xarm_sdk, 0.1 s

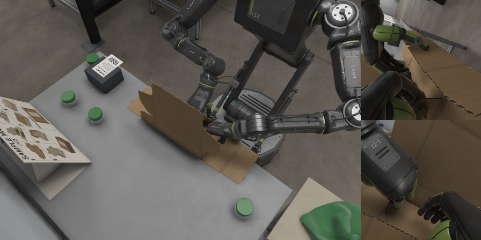R 482 16 839, 16 21 -97, 99 3 17, 65, tips 16 3 124, 21 83 125, 4 83 125, -13 83 122, -28 85 109. L 530 98 826, 49 -6 -87, 9 100 -2, 0, tips 17 -46 120, 22 -58 125, 3 -56 124, -12 -54 121, -27 -55 109. Base. Camera 959 356 1801, -38 -36 -85, -66 75 -2
right.set_servo_cartesian([482.5, 15.6, 838.9, 170.1, -11.6, 93.7])
right.set_gripper_position(574)
right.move_thumb(16.5, 3.3, 123.5)
right.move_index(21.1, 83.1, 125.5)
right.move_middle(4.1, 83.3, 125.4)
right.move_ring(-12.7, 83.4, 121.8)
right.move_little(-27.6, 85.3, 108.9)
left.set_servo_cartesian([529.7, 98.2, 826.4, -178.9, 29.7, 175.2])
left.set_gripper_position(0)
left.move_thumb(16.9, -46.2, 120.5)
left.move_index(22.0, -57.9, 125.0)
left.move_middle(3.2, -55.7, 123.6)
left.move_ring(-12.4, -53.6, 121.3)
left.move_little(-27.2, -54.5, 109.5)
base.move(0.0, 0.0, 0.0)

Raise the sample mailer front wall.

right.set_servo_cartesian([462.9, 5.1, 855.5, 172.4, -11.9, 93.5])
right.set_gripper_position(642)
right.move_thumb(18.1, -0.4, 123.5)
right.move_index(21.1, 89.6, 125.5)
right.move_middle(4.1, 89.7, 125.4)
right.move_ring(-12.7, 90.1, 121.7)
right.move_little(-27.3, 90.6, 108.5)
left.set_servo_cartesian([528.1, 102.3, 809.6, -179.8, 28.4, 174.9])
left.move_thumb(20.2, -74.6, 102.9)
left.move_index(19.3, -35.6, 114.6)
left.move_middle(4.2, -47.0, 119.7)
left.move_ring(-12.1, -50.0, 120.2)
left.move_little(-27.1, -54.5, 109.5)
base.move(0.0, -0.1, 0.0)
